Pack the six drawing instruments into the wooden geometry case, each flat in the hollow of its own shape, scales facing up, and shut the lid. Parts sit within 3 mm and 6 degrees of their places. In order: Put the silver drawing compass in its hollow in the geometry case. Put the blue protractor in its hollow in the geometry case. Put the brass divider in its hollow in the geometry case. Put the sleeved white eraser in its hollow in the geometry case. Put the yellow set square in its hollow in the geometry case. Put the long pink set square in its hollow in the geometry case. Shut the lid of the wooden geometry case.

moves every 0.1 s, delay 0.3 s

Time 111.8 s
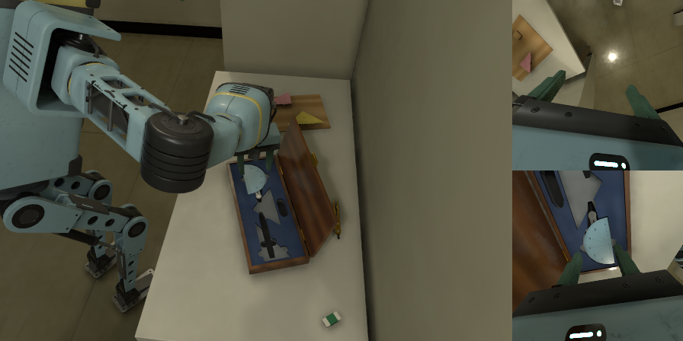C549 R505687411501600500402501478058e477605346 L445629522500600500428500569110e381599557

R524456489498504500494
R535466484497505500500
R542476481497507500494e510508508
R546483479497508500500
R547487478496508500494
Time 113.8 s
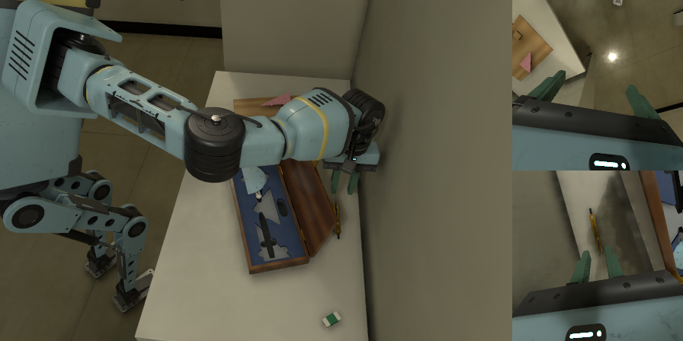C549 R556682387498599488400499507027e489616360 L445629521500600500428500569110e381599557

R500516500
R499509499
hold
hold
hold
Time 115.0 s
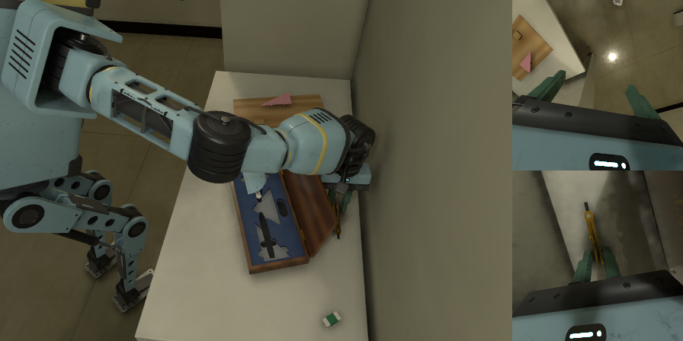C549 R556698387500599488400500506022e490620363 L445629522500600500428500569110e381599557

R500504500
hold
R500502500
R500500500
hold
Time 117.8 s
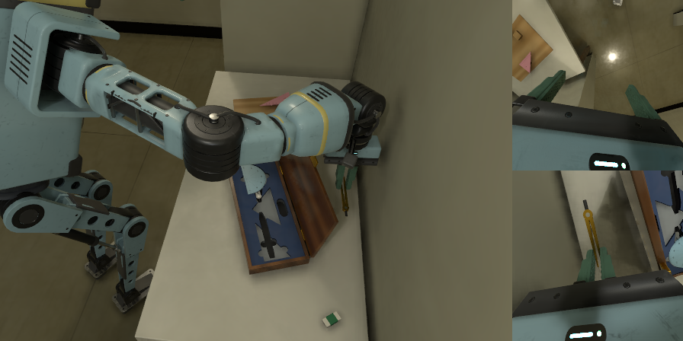C549 R556675388500599488400501505011e488614359 L445629522500600500428500569110e381599557

R481471490500522500500
R476479486500529500500
R474490485500532500500
R473498485500533500500
R472504484500534500500e480488480
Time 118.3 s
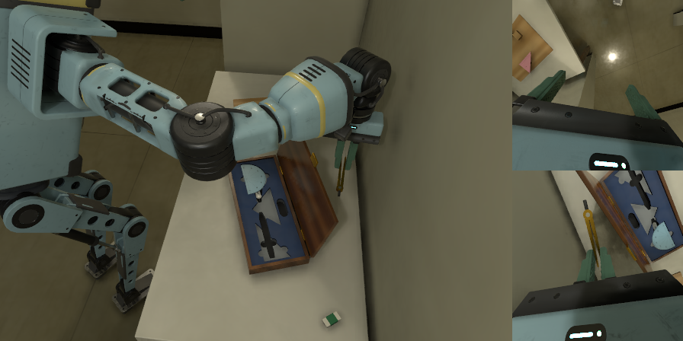C549 R550656385498599488404501527011e485610355 L445629522500600500428500569110e381599557

R472507484500534500500e479490481
R472509485500533500500e478490482
R473510485500533500500
R473511485500534500500
R472511485500534500500
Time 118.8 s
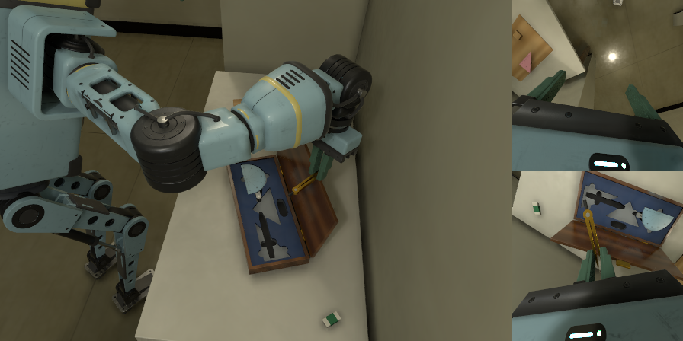C549 R535655377491599492438501578011e474603343 L445629522500600500428500569110e381599557

R473511485500533500500
R474511485500532500500e474491487
R476512486500533500500e474494488
R478513488500533500500
R482516490500533500500
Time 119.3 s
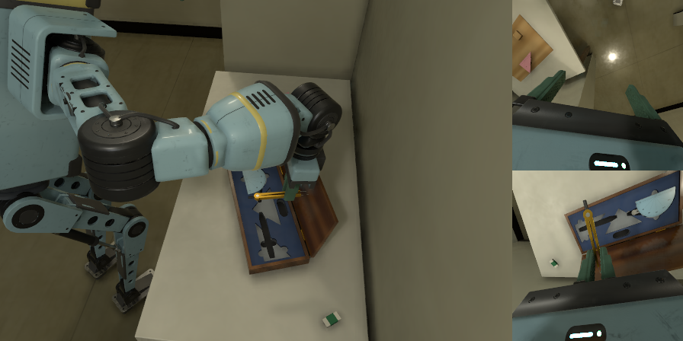C549 R520661369488599499496501600011e460596335 L445629522500600500428500569110e381599557

R486518493500533499500
R491521495500533499500
R496524498500533500500e497502498
R503528501500533500500e505506500
R508529504500532499500e511506503
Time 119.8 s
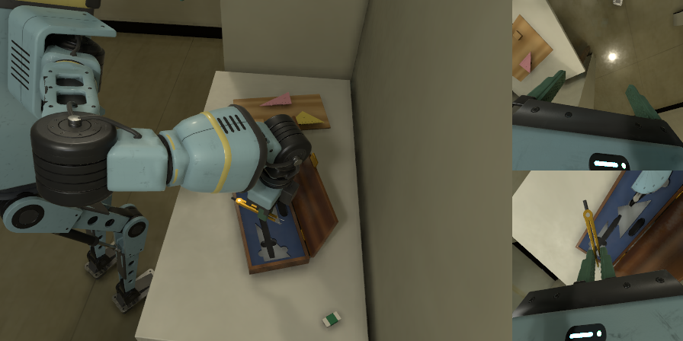C549 R510669363490599506556500583011e449592330 L445629522500600500428500569110e381599557

R508528504499530499500e512506504
R507526504500526499500
R505521502500517499500
R502516501500507500500
R500508500
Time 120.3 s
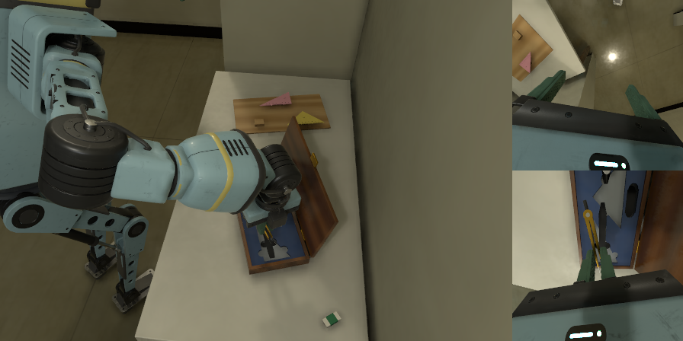C549 R511684363495599511593500536011e451594331 L445629522500600500428500569110e381599557

R500502500
hold
hold
R501503500
R501507500499501499500
R501509500
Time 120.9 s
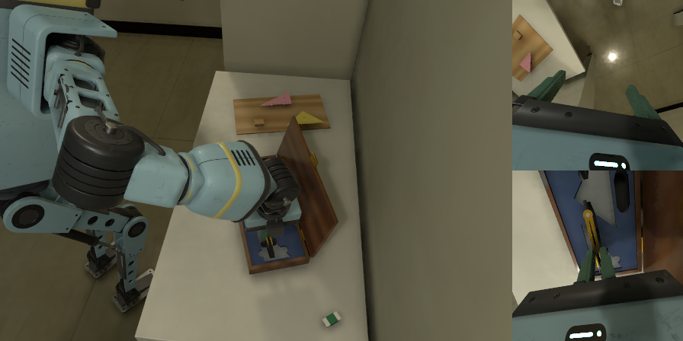C549 R513691364497599512598500521011e455596332 L445629522500600500428500569110e381599557

R501508500500500500500
R500505500
R500501500
hold
hold
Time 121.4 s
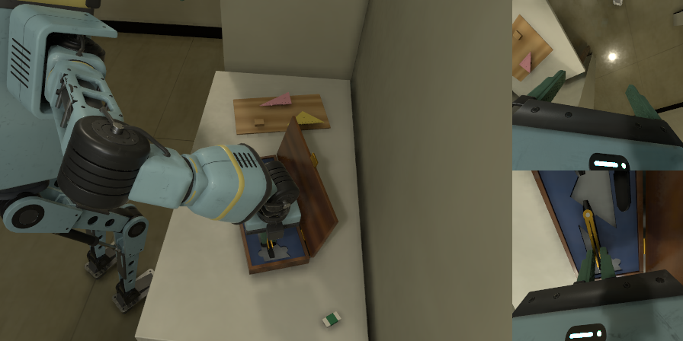C549 R513695364498599511598500520011e456597333 L445629522500600500428500569110e381599557

R500500500500500500504
hold
hold
hold
hold
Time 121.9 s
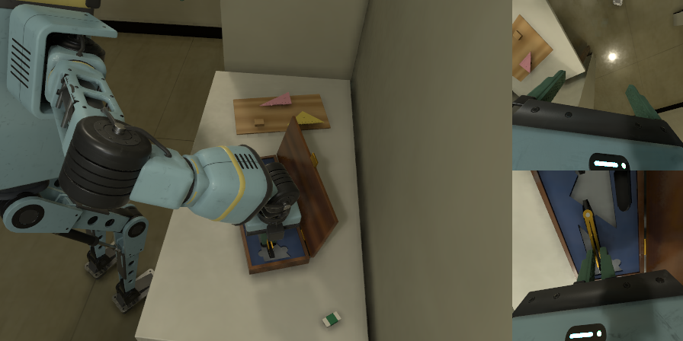C549 R513695364498599512598500520012e457597333 L445629522500600500428500569110e381599557

hold
R500494500
R501489497499500500506
R505490483498497500500
R511494468496494499511
R519498458495493499500e502505500
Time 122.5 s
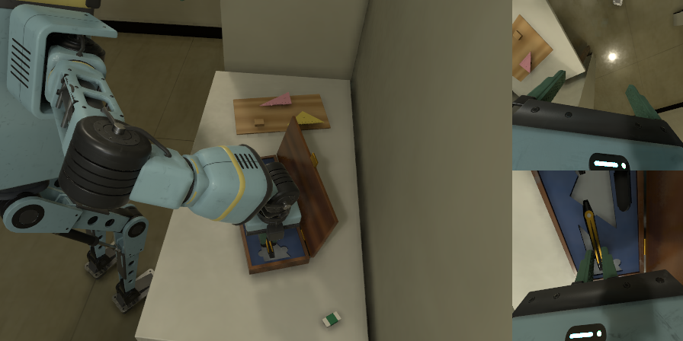C549 R513694364498599512598500520015e456596333 L445629522500600500428500569110e381599557

R526500455494492499507e507509502
R530500456493491498500e513510505
R534500458493491498508e517512508
R536500460493491498500
R537500461493491497506
